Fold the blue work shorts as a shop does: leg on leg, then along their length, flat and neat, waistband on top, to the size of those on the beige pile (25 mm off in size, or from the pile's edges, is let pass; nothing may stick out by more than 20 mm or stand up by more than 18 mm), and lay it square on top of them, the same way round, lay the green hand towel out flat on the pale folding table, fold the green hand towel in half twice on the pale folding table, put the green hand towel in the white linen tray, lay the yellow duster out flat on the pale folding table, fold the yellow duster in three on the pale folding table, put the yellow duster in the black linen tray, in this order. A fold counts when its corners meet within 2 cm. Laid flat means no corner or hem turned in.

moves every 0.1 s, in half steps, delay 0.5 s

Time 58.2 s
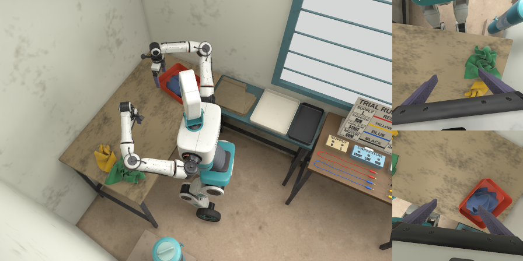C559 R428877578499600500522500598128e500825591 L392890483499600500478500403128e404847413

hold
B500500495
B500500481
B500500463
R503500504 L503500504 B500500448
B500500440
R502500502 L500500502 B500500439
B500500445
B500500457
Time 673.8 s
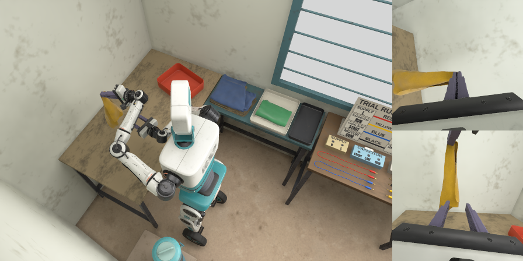C559 R384876505422509562562500579050e472896525 L355827509409526531475403509002e392829421

hold
hold
hold
hold
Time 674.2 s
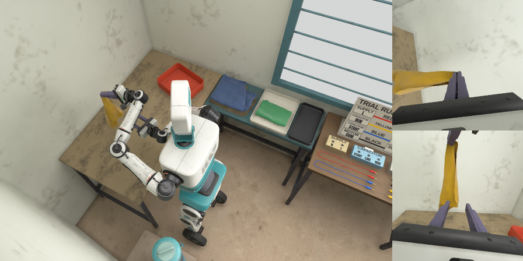C559 R384876505422509562562500579050e472896525 L355827509409526531475403509002e392829421

hold
hold
hold
hold
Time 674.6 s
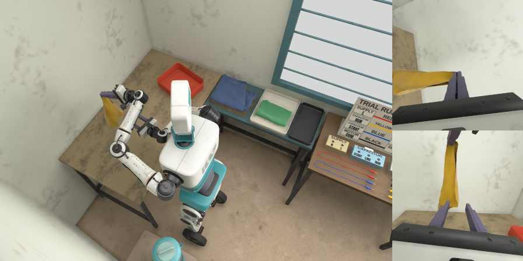C559 R384876505422509562562500579050e472896525 L355827509409526531475403509002e392829421

hold
hold
hold
hold
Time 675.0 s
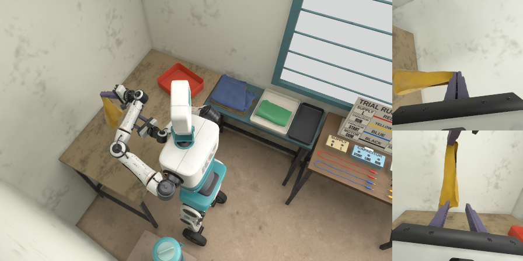C559 R384876505422509562562500579050e472896525 L355827509409526531475403509002e392829421

hold
hold
hold
hold
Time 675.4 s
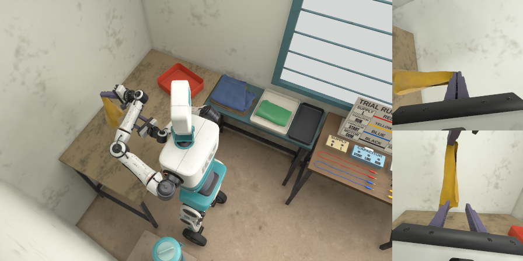C559 R384876505422509562562500579050e472896525 L355827509409526531475403509002e392829421

hold
hold
hold
hold
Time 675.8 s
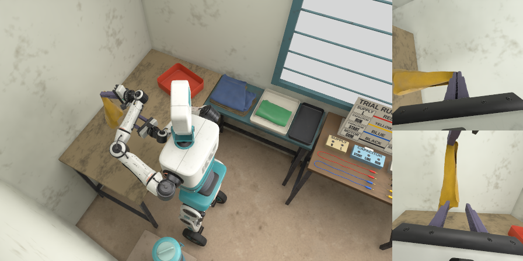C559 R384876505422509562562500579050e472896525 L355827509409526531475403509002e392829421

R489502510500500500497
R478506517500500500504e500490512
R475508520
R475508520500500500490
R475508520
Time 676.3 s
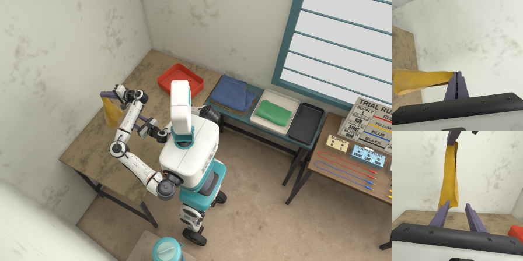C559 R384876505422509562562500579050e472896525 L355827509409526531475403509002e392829421

R475506520
R476506518500500500492
R476508518500500500494
R476508518
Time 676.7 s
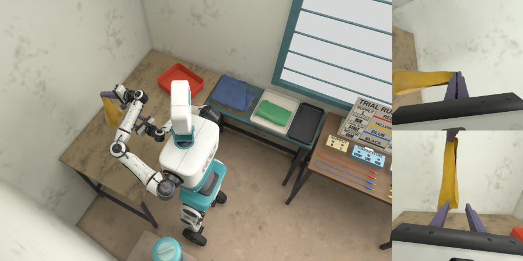C559 R378878509422509562562500578050e472894527 L355827509409526531475403509002e392829421

R476506518
R486504512e499492508
hold
hold
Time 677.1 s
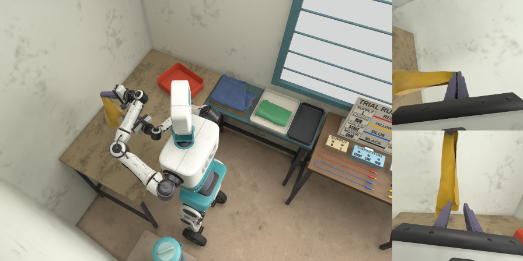C559 R373880513422509562562500578034e472893527 L355827509409526531475403509002e392829421

hold
hold
R493500505500500500503
R484500513500500500497
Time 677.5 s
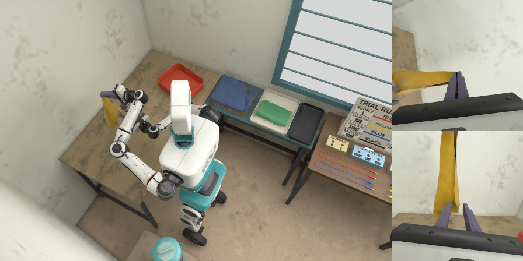C559 R370880516422508562562500578034e472892528 L355827509409526531475403509002e392829421

R482500513
R485500510500500500496
R489498508500500500506
R493498505500498500490
R497500505
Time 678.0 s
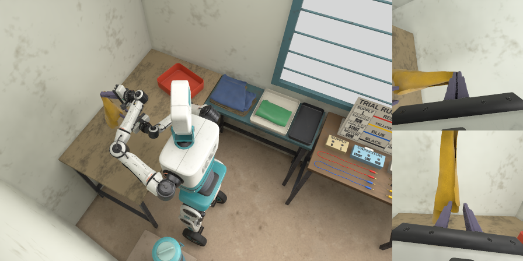C559 R369880517422508562562500578034e471892529 L355827509409526531475403509002e392829421

R498500502500500500503
hold
R500500500500500500495
hold
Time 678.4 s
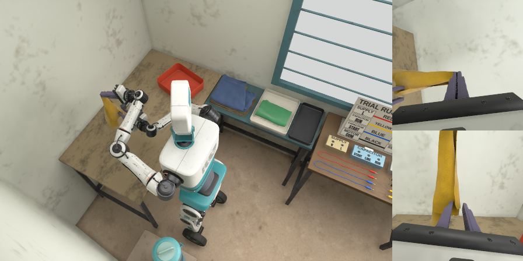C559 R366880519422508562562500578027e471891529 L355827509409526531475403509002e392829421

hold
hold
R500500498500500500493
hold
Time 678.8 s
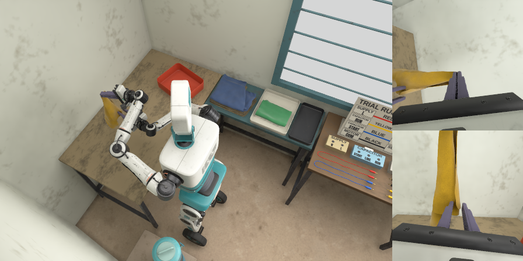C559 R365880519422508561562500579030e471891529 L355827509409526531475403509002e392829421

hold
hold
R500500500500500500494
hold
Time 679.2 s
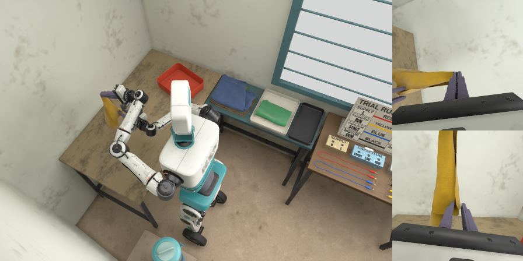C559 R365880519422509561562500579015e471891529 L355827509409526531475403509002e392829421

R500500500500500500497
hold
R500500500500500500507
hold
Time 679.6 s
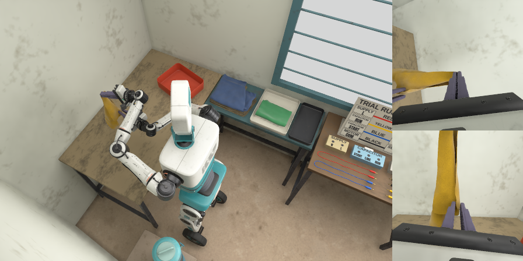C559 R365880519422509561562500579008e471891529 L355827509409526531475403509002e392829421

hold
hold
R500500500500500500497
hold
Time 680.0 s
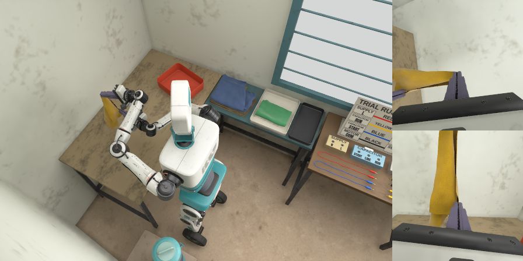C559 R365880519422509561562500579002e471891529 L355827509409526531475403509002e392829421

hold
hold
R500500500500500500506
hold
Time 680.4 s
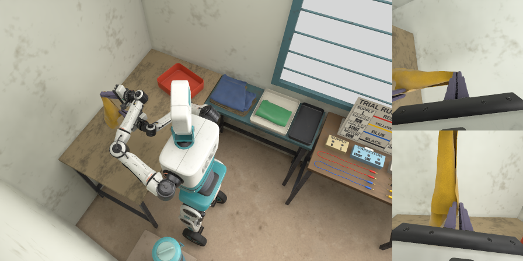C559 R365880519422509561562500579008e471891529 L355827509409526531475403509002e392829421

hold
hold
hold
R500500500500500500497
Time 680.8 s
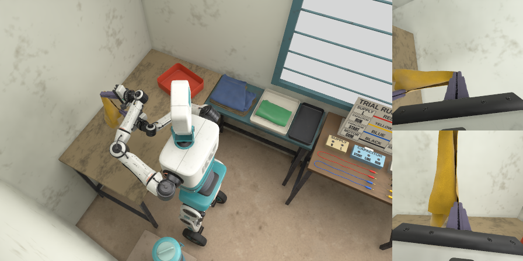C559 R365880519422509561562500579002e471891529 L355827509409526531475403509002e392829421

hold
hold
R500500500500500500509
hold
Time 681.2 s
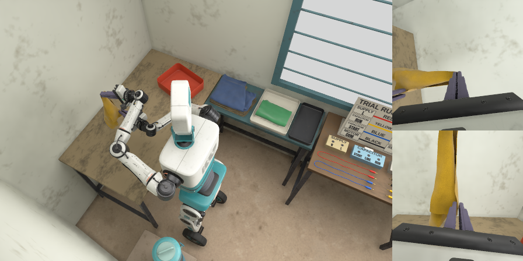C559 R365880519422509561562500579008e471891529 L355827509409526531475403509002e392829421

hold
hold
R500500500500500500495
hold
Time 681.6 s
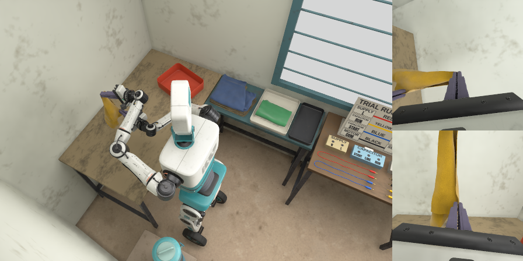C559 R365880519422509561562500579002e471891529 L355827509409526531475403509002e392829421

hold
hold
hold
hold
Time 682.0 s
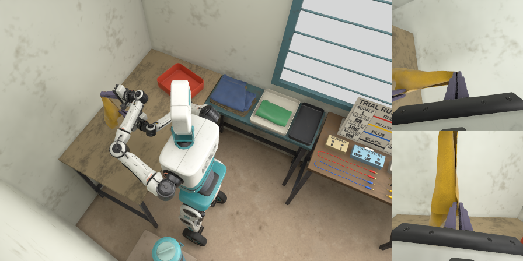C559 R365880519422509561562500579007e471891529 L355827509409526531475403509002e392829421

hold
hold
hold
hold
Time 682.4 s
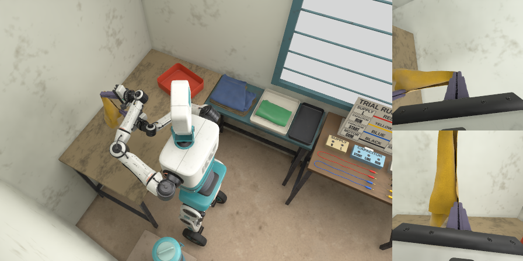C559 R365880519422509561562500579002e471891529 L355827509409526531475403509002e392829421

hold
hold
R509496509505494491500 L499506492500504498500
R519490517511488482500 L500512484497508496500
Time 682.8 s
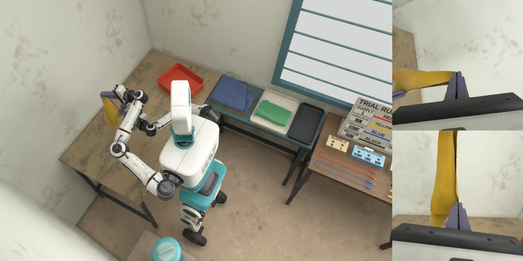C559 R365880519422509561562500579002e471891529 L355827509409526531475403509002e392829421

R523484519513484478500 L499514482497510494500
R523484517513484478500e529460548 L500514484497508492500
R521486517513484478500 L497514482497508492500
R518488515513484478500 L497516482497508494500e479504469
R516486514513486478500 L497514482499508494500
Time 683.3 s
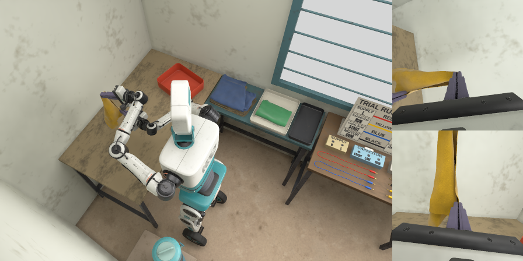C559 R367879521420511558558493581002e474889533 L354828508410527534475404510002e389830418

R514484510513486478500 L499512482499510494500
R512484510513484478500 L500512484497510492500
R509484509513484478500 L498514484497508492500
R505484507515484480500 L498514484497508494500
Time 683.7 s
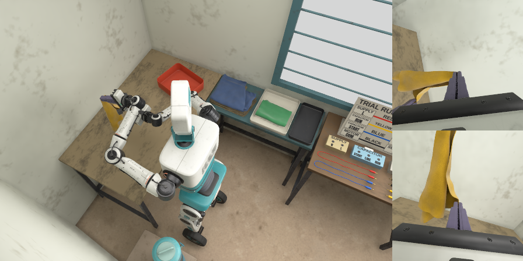C559 R372876525416520550545476586002e481880543 L354831504414532539471405514002e385831412

R503482506515484482500 L498512484495508495500
R503480504516482483500 L498510484495508493500
R505478503516482483500 L500512484495508493500
R505480503518484483500 L500512484495508493500
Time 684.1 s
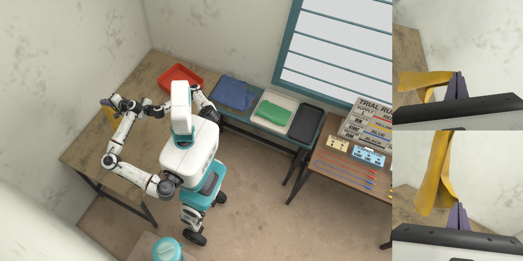C559 R375873527414529542530461587002e485872549 L354834500419537545467407518002e382833406

R503480504518484483500 L498510484495508493500
R503480504517482481500 L498510486497506492500
R503478504515482482500 L498512486497508492500
R503478504516484483500 L498512486495508493500
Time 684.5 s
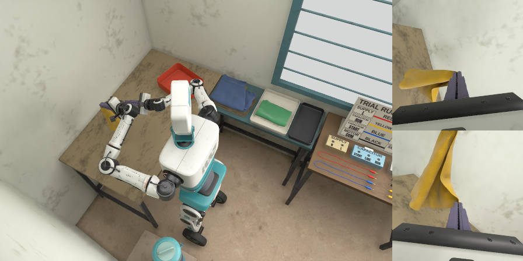C559 R375869527414536535512448584002e488864552 L354836497423542548464409523002e379835400

R502478502518484483500 L498512484495508495500
R502480502518482483500 L496512484495508495500
R502480500516482483500 L496512484495508493500
R502482500516484483500 L496512484495508493500
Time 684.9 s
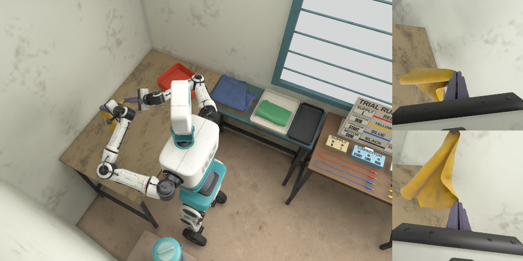C559 R376864528415544529494437577002e489857554 L353839493429548551461412528002e377837395

R502484500518484483500e490468499 L496512484495508493500
R500484498518482485500 L493512483495508493500
R497484496518480487500 L493512483495508495500
R495484497518478487500 L493512483495508495500
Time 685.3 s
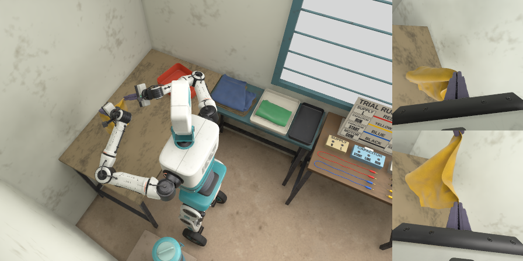C559 R376860528417551524476429566002e488851555 L352841490434553553459415534002e376838390

R493486495518478487500 L493514481495510495500
R493486493517478489500 L491514479495510495500
R491486491519480489500 L491512479495510495500
R489486492519480489500 L493514481495508495500
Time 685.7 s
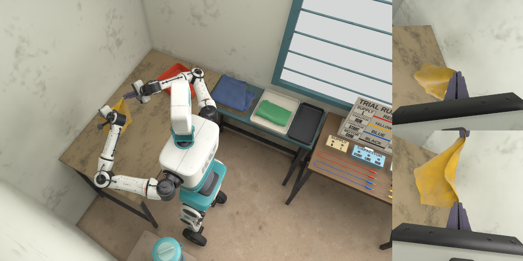C559 R376856528421557521460425552002e487846555 L351844486440558555457418539002e375839386

R487488492519478489500 L491516479495508495500
R487488492519478489500 L491514479495510495500
R488488490517480489500 L491512479495508495500
R493492493509488495500 L496508486495504497500
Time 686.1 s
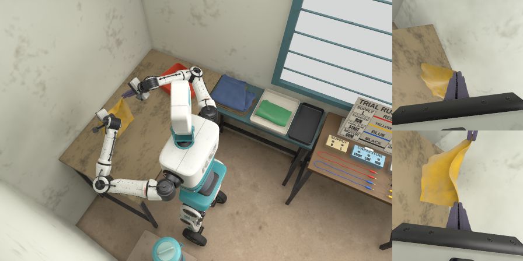C559 R375853526423562516445423534002e484842554 L350847482447562557457422545002e374841380

hold
R500500502500500500500
hold
hold
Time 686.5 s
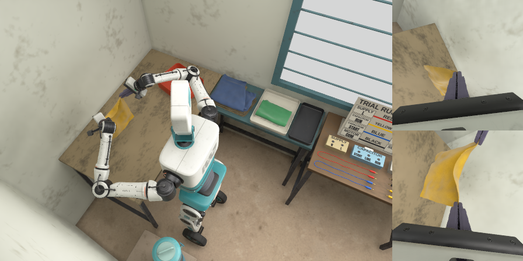C559 R372851524426566512435425514002e479838553 L348850478453566558457425551002e374843375

hold
hold
hold
hold
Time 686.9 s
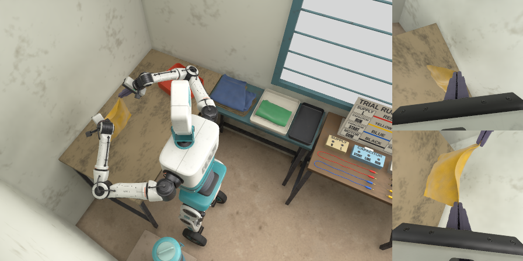C559 R372851524426567512434425512002e479838553 L348850477453567558457426552002e374843374

hold
hold
hold
hold
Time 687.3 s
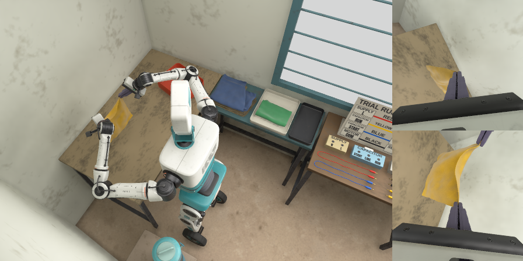C559 R372851524426567512434425512002e479838553 L348850477453567558457426552002e374843374

hold
hold
hold
hold
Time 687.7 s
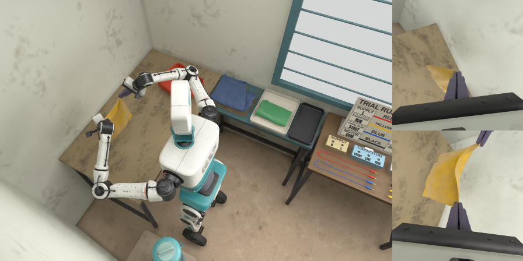C559 R372851524426567512434425512002e479838553 L348850477453567558457426552002e374843374

hold
hold
hold
hold
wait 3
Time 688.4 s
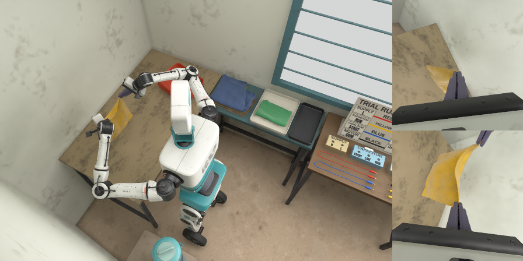C559 R372851524426567512434425512002e479838553 L348850477453567558457426552002e374843374

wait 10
R494514501500500498500 L490514498498504498500
R488528502499500494500 L481528495495506497500
R486534500499500494500 L481534493495506497500
R488534498499500494500 L485532492495506497500
R494534499 L488534490
R496536499499500496500 L490536489497504496500
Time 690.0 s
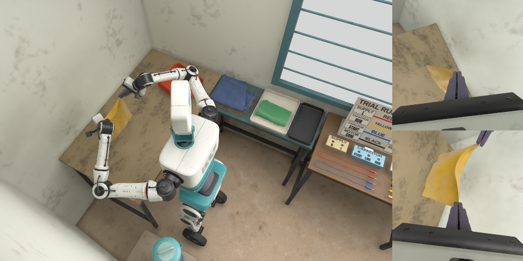C559 R371852524427567512434426512002e478838553 L347851477454568558458426553002e374843374

R495538497499500494500 L492538489495506497500
R495540495499500494500 L492538489495506497500
R495542495501500494500 L495540491495506497500
R497542494499500494500 L497542490495506497500
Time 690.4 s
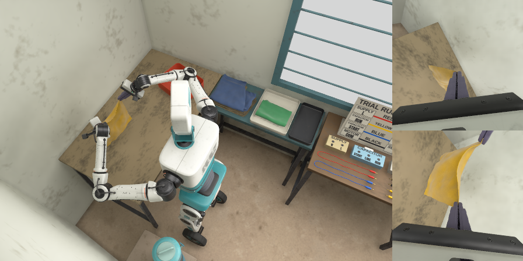C559 R369859524430570512431429513002e476841552 L343859475458570557458429556002e374847371

R501544494499500494500 L498544488495504497500
R503546491499500494500e500510500 L500548486493500497500
R506548489499500494500 L504550485493500497500e504512485
R510548488499500494500 L508552485493500497500
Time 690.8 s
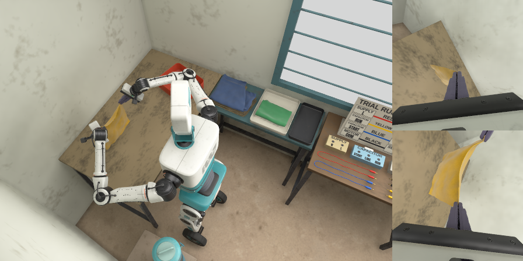C559 R368868523433573511428432513002e475844551 L342867473463573557459432561002e374851368

R512550486499500494500 L510550484495500497500
R514550484499500494500 L514550484495500495500
R516548483499500492500 L516546483495500495500
R520544485499500492500 L520544483493500497500
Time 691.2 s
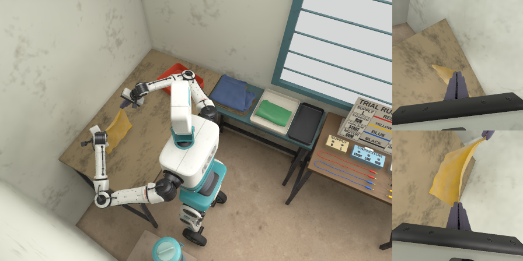C559 R368878521436576511425435513002e474846551 L342877470465576554458435564002e375855365

R526542482499498494500 L526542482493500497500
R530542481499500494500 L530542481495500497500
R534542481497500494500 L531542479495500497500
R535540479497500492500 L533542479493500495500
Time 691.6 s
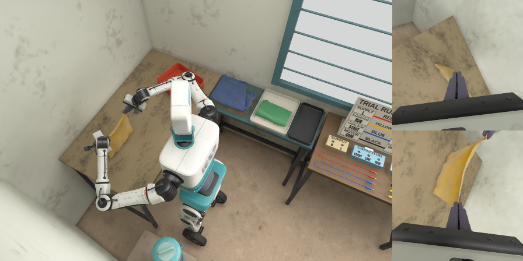C559 R371889518440579511422439514002e474850551 L345888467467579552456439566002e376858362

R536540481499500492500 L536542481493500495500
R534542483499500492500 L536542481493500495500
R536542483499500492500 L536542481493500495500
R537542480499500492500 L537542480493500495500
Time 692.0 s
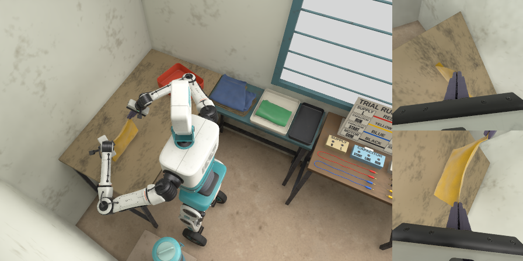C559 R378898514443582509420442514002e477854551 L351897462469582549455442568002e378862358

R539542480499500492500 L537542480495502497500
R539540480499500492500 L539540480495500497500
R539540478499500492500 L539540480493500495500
R539540480499500494500 L539540480493500495500
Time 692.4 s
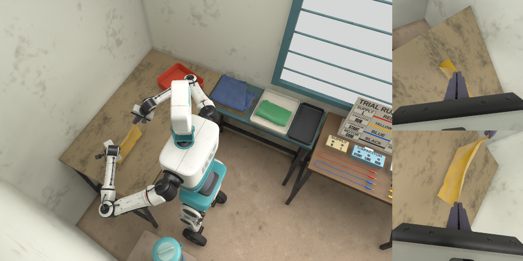C559 R385907510448585508416447515002e479857551 L358906458472585544453447571002e379865355

R539540480499500494500 L539540478493500495500
R539538478499500492500 L541540478493500497500
R541538478499500492500 L541538478493500497500
R541538478499498492500 L541538478493500495500
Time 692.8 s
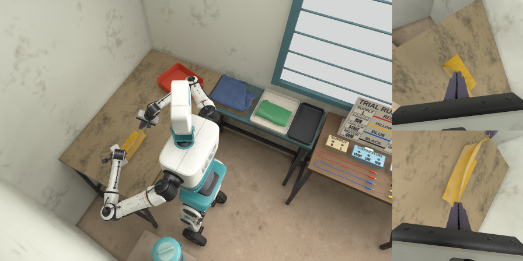C559 R394916505452588508414452515002e481860551 L367915454474587541452451573002e381868353

R541536478499500492500 L541536478493500495500
R541534478499500492500e506510499 L541534478493500497500
R541534480499500492500 L541532478495500495500
R539530480499500494500 L539532480495500495500
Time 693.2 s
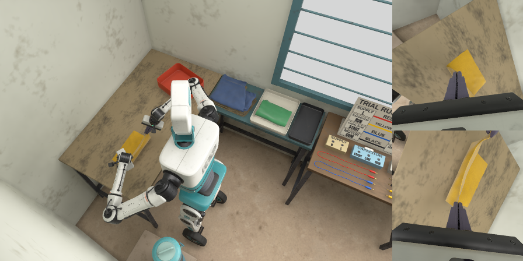C559 R403924501457590507412456516002e483864551 L376924449476590537451456575002e383872351

R539530480499500494500 L541530480493500495500
R539530478497500492500 L541528480493500497500
R539528478497500492500 L541526480495500497500
R539524478499500494500 L537524480495500497500
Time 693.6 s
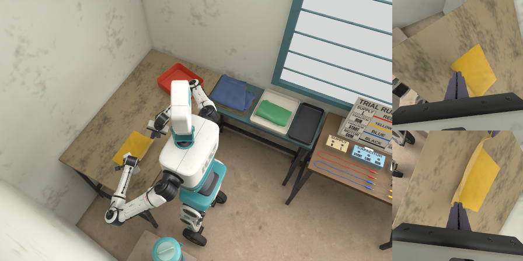C559 R412932496462592506409461516002e484867550 L384931444479592533449461577002e385875349

R536522481499500494500 L536522481493500497500
R534520483499500494500 L534518483493502497500
R530514483499500494500 L532514485495500497500
R528510484 L528512486497500496500e502502498
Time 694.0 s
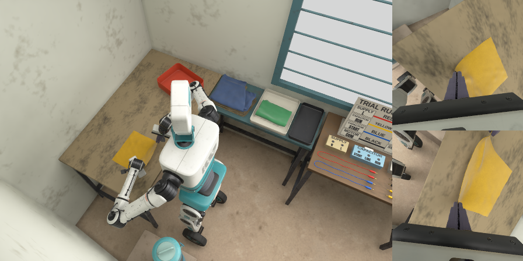C559 R420938491466594505408466517002e486871550 L393938440482594530448465578002e387878348

R526508486499500496500 L524510486498500498500
R525508488499500496500 L522506487498500498500
R521506491499500496500 L521504489497500496500
R517504491 L517504489
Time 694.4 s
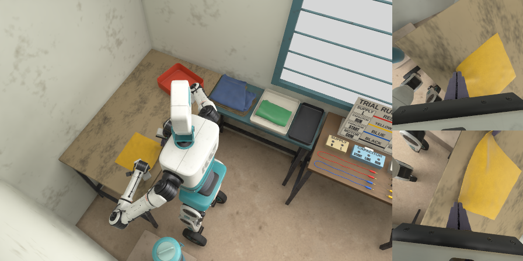C559 R428942487470595505406469517002e487874548 L401942436484595526448469579002e389881348

R511502494500500498500 L511504494498500498500
L504502497498500500500
L500500500
hold
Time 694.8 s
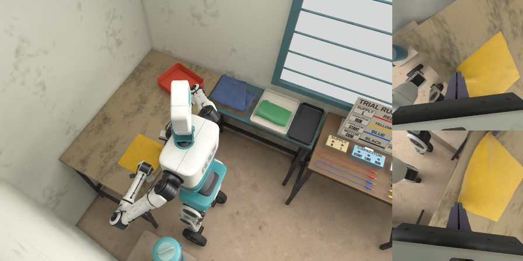C559 R433944484472596504406472517002e487876548 L406943433486596525447471580002e389881347

L500500500
R500508500500496500500 L502506500500502500500
R502514500500492500500 L502512498500504500500
R504512501500490500500 L502514498500504500500
